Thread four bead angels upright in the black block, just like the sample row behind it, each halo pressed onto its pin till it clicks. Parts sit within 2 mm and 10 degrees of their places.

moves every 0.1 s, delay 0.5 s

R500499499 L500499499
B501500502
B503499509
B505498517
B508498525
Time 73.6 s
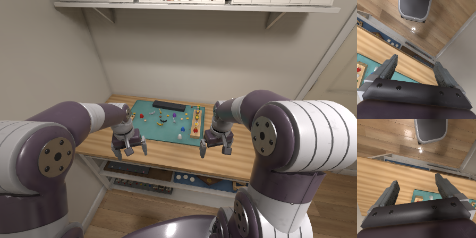C543 R538634340500600500403500477094e539538282 L453636338500600500403500477094e450544278 E487543

B511498533
L499500500 B514497541
B516496549
B519495556
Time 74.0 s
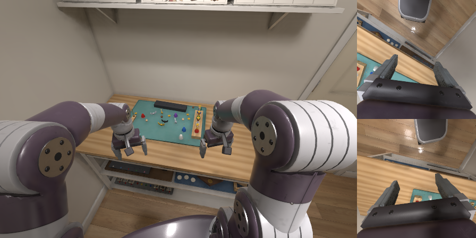C543 R538634340500600500403500477094e539538283 L453635338500600500403500477094e450544278 E487543

B520495561
B522495566
B524495570
B525495575
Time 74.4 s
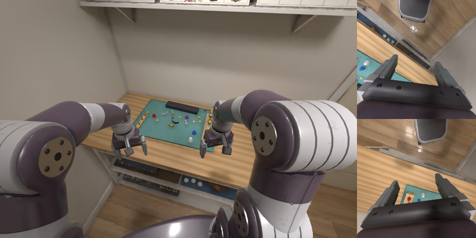C543 R538634340500600500403500477094e539538283 L453635338500600500403500477094e449544278 E487543

B525495577
B526495579
B527494581
B527494580
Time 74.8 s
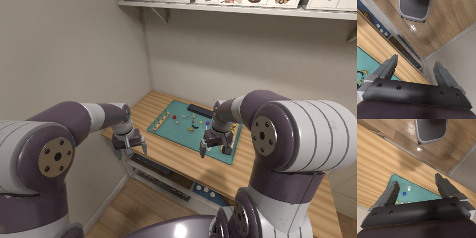C543 R538634340500600500403500477094e539538283 L452635338500600500403500477094e449544278 E487543

B527495579
B526495578
B525494575
B524495572
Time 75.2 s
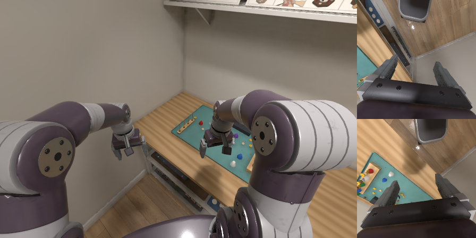C543 R538634340500600500403500477094e539538283 L453635338500600500403500477094e449544278 E487543

B522495567
B520495561
B519496557
B517496550
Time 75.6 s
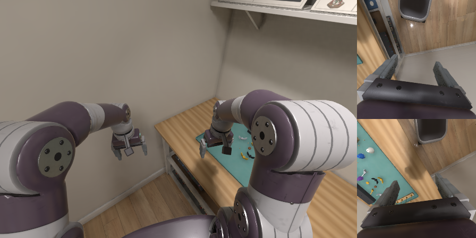C543 R538635340500600500403500477094e540538282 L453636338500600500403500477094e450544278 E487543

B514497542
B511497535
B509498527
B506499519
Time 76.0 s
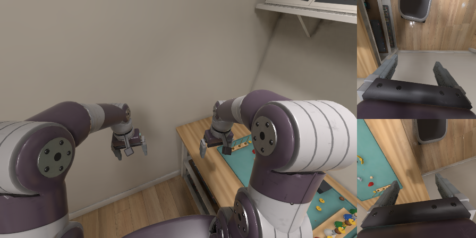C543 R538634340500600500403500477094e539538282 L452635338500600500403500477094e449544278 E487543

B503499510
hold
hold
hold
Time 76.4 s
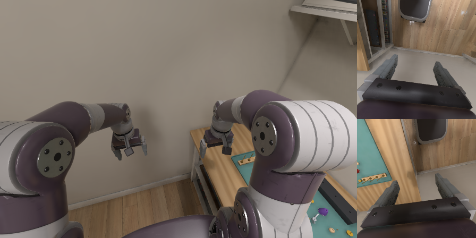C543 R538634339500600500403500477094e540538282 L453636337500600500403500477094e450544277 E487543

B500492500
B500477500
B500462500
B500455500
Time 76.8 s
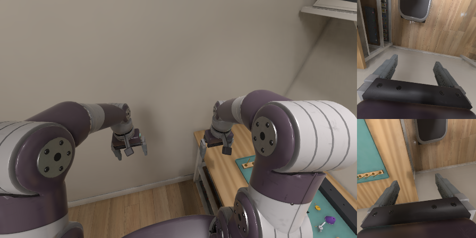C543 R538634340500600500403500477094e539538282 L453635338500600500403500477094e449544278 E487543

B500455500
B500463499
B500478499
hold
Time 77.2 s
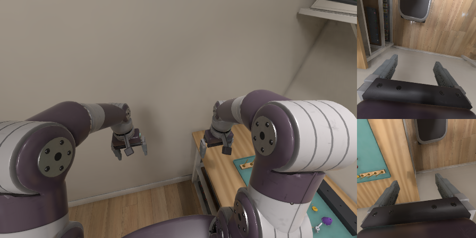C543 R539634340501600500403501477094e542538283 L454636338501600500403501477094e453544279 E487543

hold
hold
hold
hold
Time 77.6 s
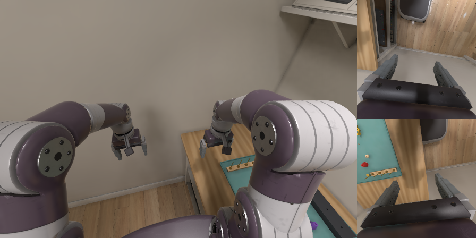C543 R536635339499600500403499477094e536538282 L451635337499600500403499477094e446544277 E487543

hold
hold
hold
hold
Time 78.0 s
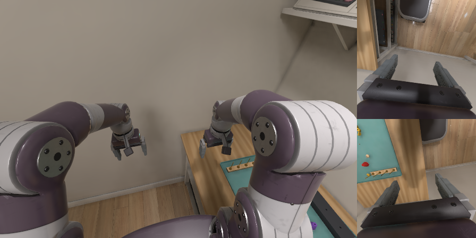C543 R538634340500600500403500477094e540538283 L453636338500600500403500477094e451544278 E487543

hold
E495501
E476503
E447506
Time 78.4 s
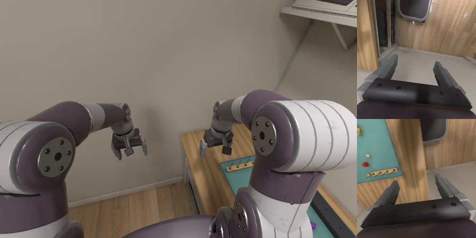C543 R538634340500600500403500477094e540538283 L453636338500600500403500477094e450544278 E487543

E415510
E386514
E365517
E354518
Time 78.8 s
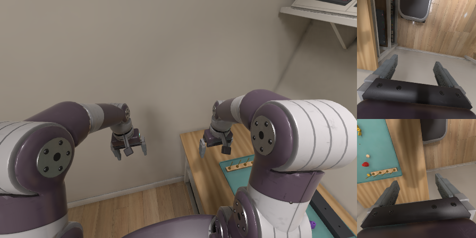C543 R534634341500600500403500474094e538538284 L449635336500600500403500474094e448544276 E485543

E353518
E363517
E384514
E413511
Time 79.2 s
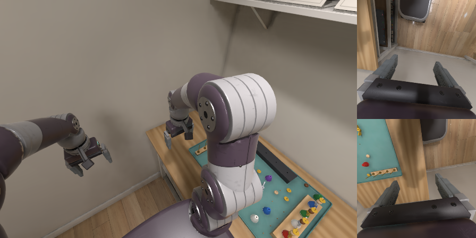C546 R483633345500600500424500435094e511537295 L409634304500600500424500435094e433542250 E460546

E448507
hold
hold
hold
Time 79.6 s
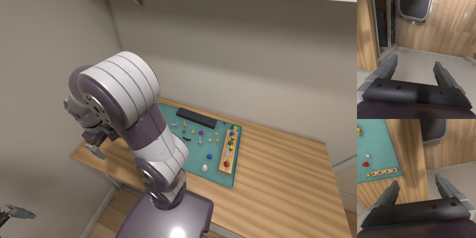C551 R421632315500600500476500403094e473536290 L383633239500600500475500403094e435541208 E424551

hold
hold
hold
R500502504500501501494
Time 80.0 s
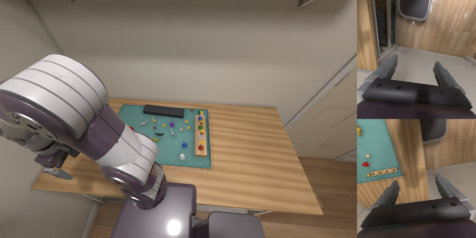C552 R407631300500600500493500400094e463535284 L384633218500600500493500400094e440541197 E414552

R500506509501503501485
R499509512501504502500
R499510514501505503488
R499512518502508503500
R498514521503510504486
R497515523503512506500
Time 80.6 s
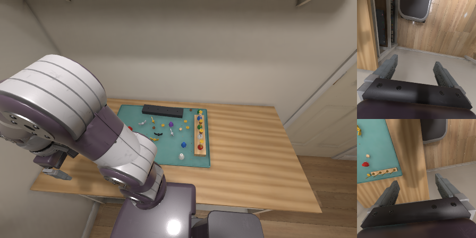C552 R407632301499600500492500400079e461536285 L384633217500600500493500400094e440541197 E414552

R498516523503513507487
R498516523504514506500
R498515523504514506487
R497515523504514507500
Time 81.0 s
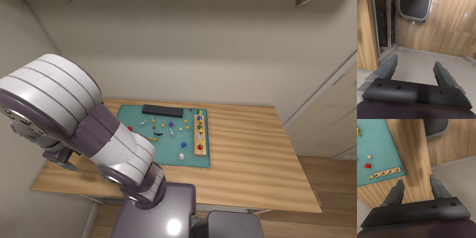C552 R406638308496600502482501402054e458537288 L384633217500600500493500400094e440541197 E414552

R497517522504514507495
R498519521504514507500
R499521521504514506500
R499522521503513506500
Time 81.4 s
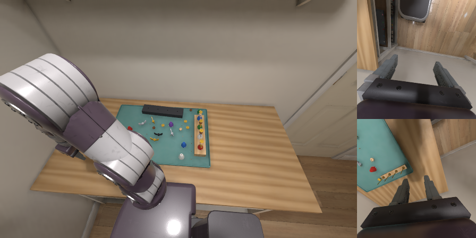C552 R404645318488599508462503407028e454539292 L384633217500600500493500400094e440541197 E414552

R500523521503512506500
R500521518503510505500
R501518512502507504500
R502516508502504502500
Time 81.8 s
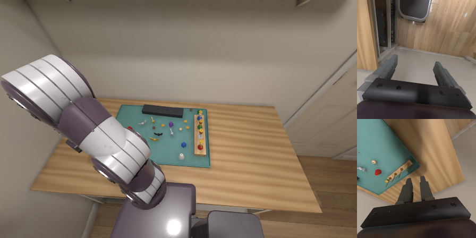C552 R403654328481597516443502418022e448543298 L384633217500600500493500400094e440541197 E414552

R501514506
R500511505
R500508503
R501504501
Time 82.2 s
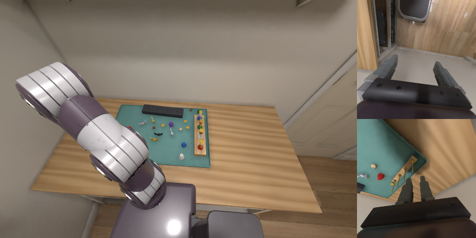C552 R403665337477595523430500428022e445552303 L384633217500600500493500400094e441541197 E414552

R501500500500500501500
hold
hold
hold
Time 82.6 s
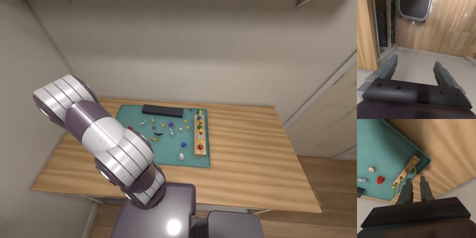C552 R402671339477594524429500430022e444558304 L384633217500600500493500400094e440541197 E414552

hold
R501498499
hold
R501498499
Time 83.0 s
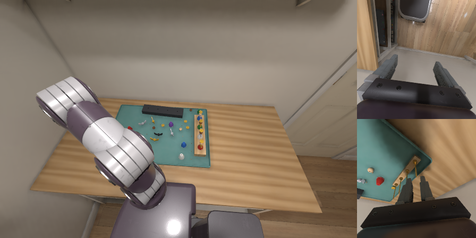C552 R402672340476594524429500430022e444558304 L384633217500600500493500400094e440541197 E414552

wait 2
R501502499
R501506499500500500503
R500508499
R501509499500500500495
R501510499
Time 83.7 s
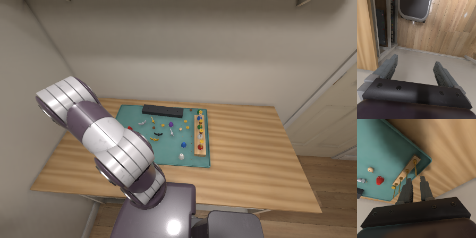C552 R402672340476594524429500430022e444557304 L384633217500600500493500400094e440541197 E414552

R501511499501500500495
R501509498501500500494
R501507498500500500497
R501505499
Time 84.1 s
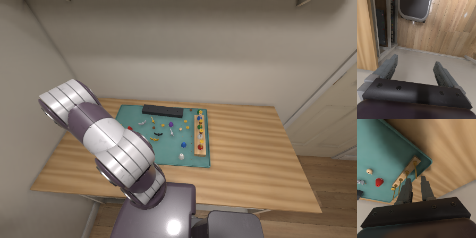C552 R402675339476594524429500430025e444561304 L384633217500600500493500400094e440541197 E414552

R501504500
R500501500
hold
hold
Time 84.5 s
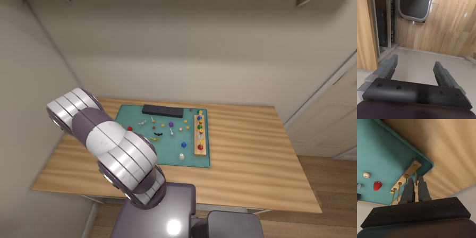C552 R402680339476594525429500430013e444566304 L384633217500600500493500400094e440541197 E414552

R501499499500500501496
hold
R501499499500500500497
hold
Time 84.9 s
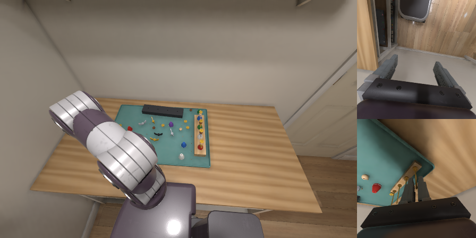C552 R402682339477594524429500430013e444567304 L384633217500600500493500400094e440541197 E414552

R501499499500500500497
hold
hold
R501499499500500500504
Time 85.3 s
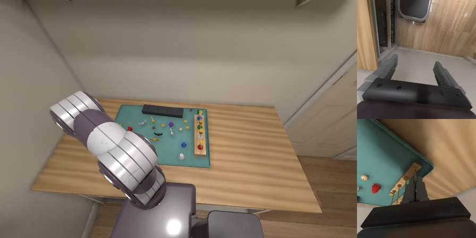C552 R402682339476594524429500430003e444567304 L384633217500600500493500400094e440541197 E414552

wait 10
Re505503497 Le499500500
hold
R502495499
R501491499
R501486499
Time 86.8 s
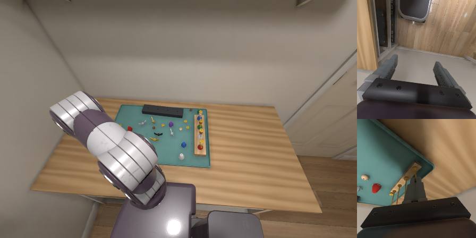C552 R402682339476594524429500430003e444567304 L384633217500600500493500400094e440541197 E414552

R501482500
R503478501
R507476503e508481498
R514478510500502500500
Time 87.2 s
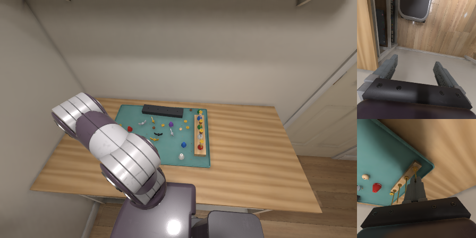C552 R402680339476594524429500430003e445566303 L384632217500600500493500400094e440540197 E414552

R522482516500504500500
R529488521500505500500
R533494525500507499500
R535498528500509499500
